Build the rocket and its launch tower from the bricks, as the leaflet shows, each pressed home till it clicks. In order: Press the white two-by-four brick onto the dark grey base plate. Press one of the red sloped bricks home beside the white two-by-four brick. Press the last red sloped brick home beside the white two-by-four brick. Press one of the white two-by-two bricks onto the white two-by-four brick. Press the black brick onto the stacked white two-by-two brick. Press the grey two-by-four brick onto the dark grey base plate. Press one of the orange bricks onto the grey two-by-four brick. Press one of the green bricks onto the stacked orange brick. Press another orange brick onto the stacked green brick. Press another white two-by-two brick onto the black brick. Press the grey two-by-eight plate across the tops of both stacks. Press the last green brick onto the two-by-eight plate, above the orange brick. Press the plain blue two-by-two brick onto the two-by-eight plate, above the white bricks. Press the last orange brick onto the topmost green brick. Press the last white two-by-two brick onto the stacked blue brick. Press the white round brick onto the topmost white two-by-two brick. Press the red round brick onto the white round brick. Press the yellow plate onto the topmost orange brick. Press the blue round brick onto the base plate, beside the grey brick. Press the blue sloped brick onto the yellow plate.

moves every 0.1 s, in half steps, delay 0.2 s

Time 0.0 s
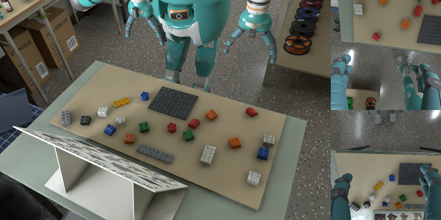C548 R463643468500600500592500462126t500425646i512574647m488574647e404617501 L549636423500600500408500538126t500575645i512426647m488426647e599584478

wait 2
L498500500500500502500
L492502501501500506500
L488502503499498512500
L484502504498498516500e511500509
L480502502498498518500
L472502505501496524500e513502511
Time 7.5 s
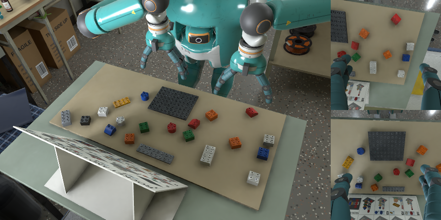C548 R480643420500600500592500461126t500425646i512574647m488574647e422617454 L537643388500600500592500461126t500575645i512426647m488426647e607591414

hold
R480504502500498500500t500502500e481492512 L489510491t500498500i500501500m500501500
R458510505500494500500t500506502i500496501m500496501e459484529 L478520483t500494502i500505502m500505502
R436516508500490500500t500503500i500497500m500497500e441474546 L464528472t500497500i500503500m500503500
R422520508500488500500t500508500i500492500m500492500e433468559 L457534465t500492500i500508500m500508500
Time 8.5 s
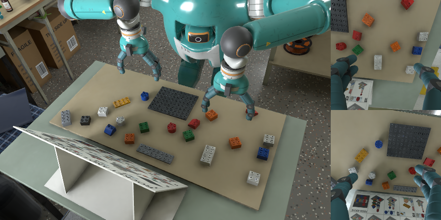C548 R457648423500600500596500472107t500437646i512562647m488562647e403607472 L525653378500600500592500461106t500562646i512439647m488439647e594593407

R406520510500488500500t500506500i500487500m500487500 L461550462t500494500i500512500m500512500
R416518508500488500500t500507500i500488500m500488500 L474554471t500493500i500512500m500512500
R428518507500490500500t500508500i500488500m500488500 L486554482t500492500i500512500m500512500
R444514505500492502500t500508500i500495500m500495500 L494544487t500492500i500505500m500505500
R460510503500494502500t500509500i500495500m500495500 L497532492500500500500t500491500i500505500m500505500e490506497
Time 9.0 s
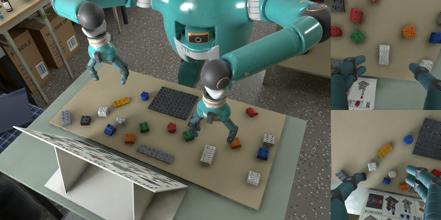C548 R433654425500600500598500482084t500445646i512546646m488546646e392611487 L514666368500600500592500461084t500554646i512453647m488453647e580601401

R478504503t500509500i500496500m500496500 L500516496t500491500i500504500m500504500
Rt500509500 L500504498t500491500
Rt500503500i500495500m500495500 Lt500497500i500506500m500506500
Rt500510499i500490499m500490499 Lt500489498i500511498m500511498
Rt500503500i500498500m500498500 L500500500t500497500i500502500m500502500
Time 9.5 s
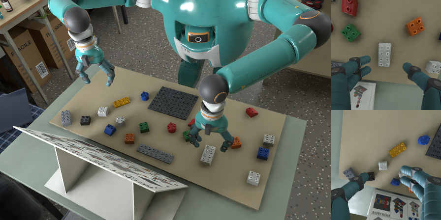C548 R422656426500600500599500488060t500459646i512536647m488536647e389612492 L513674366500600500592500461059t500540646i512464647m488464647e578603400

Ri500503500m500503500 L498508500i500498500m500498500
L498520500t500501501i500496501m500496501
L498532500
L498542500t500499500i500501500m500501500
L498546500t500499500i500501500m500501500
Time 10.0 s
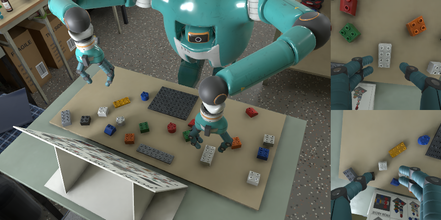C548 R422656426500600500599500488052t500464646i512534646m488534646e389612492 L513677366500600500592500461051t500535646i512467646m488467646e578604400

L498542500
L496532500t500495499i500503500m500503500
L498522500t500499500i500501500m500501500
hold
L500502500i500499500m500499500
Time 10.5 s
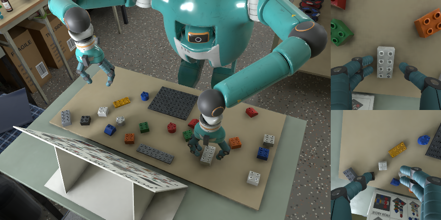C548 R422656426500600500599500488054t500464646i512535646m488535646e389612492 L512687366500600500592500461050t500534646i512468647m488468647e576610399

hold
hold
hold
L500502500
hold
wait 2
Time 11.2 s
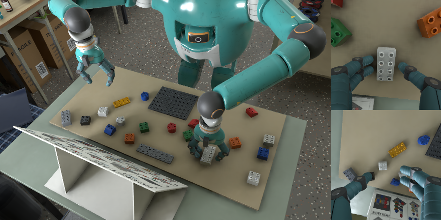C548 R422656426500600500599500488054t500464646i512535646m488535646e389612492 L512689366500600500592500461048t500533646i512468647m488468647e576611398

L502502500
hold
L500502500
L500502500
L500504500
hold
L500504500
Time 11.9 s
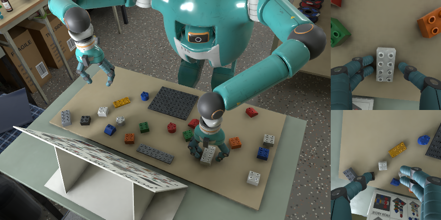C548 R422656426500600500599500488054t500464646i512535646m488535646e389612492 L512690366500600500592500461048t500533646i512468647m488468647e576611398

hold
L502506500
hold
hold
L502508500
hold
hold
L500510500
hold
L502512500
hold
L502514498
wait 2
L504510500
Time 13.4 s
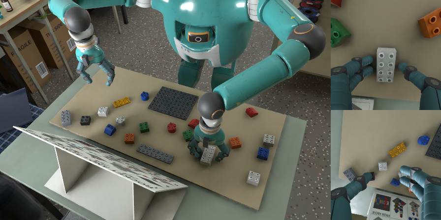C548 R422656427500600500599500488054t500464646i512535646m488535646e389612492 L512690366500600500592500461049t500534645i512468646m488468646e576611398

L504506500t500496499i500503500m500503500
L502500502t500491498i500507499m500507499
L502492502t500486497i500511498m500511498
L500488500t500487497i500510498m500510498
R500500500 L498488500t500505502i500497501m500497501
L500504500
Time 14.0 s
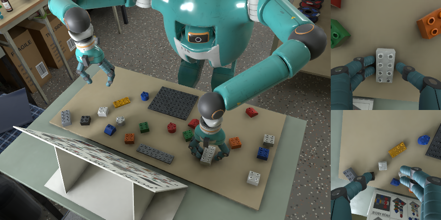C548 R422656426500600500599500488054t500464646i512535646m488535646e389612492 L513689366500600500592500461036t500526644i512473645m488473646e577611398

hold
hold
L500498500
Lt500501500
L500498500t500499500i500501500m500501500
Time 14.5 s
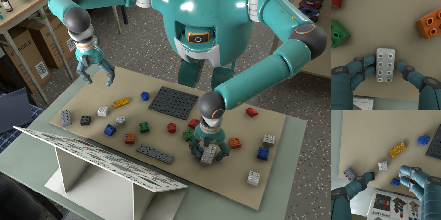C548 R422656426500600500599500488054t500464646i512535646m488535646e389612492 L513689366500600500592500461042t500530646i512471646m488471646e577611398

L498494500
L496492500i500501500m500501500
Lt500495499i500503500m500503500
Lt500499500i500501500m500501500
Lt500495499i500504500m500504500
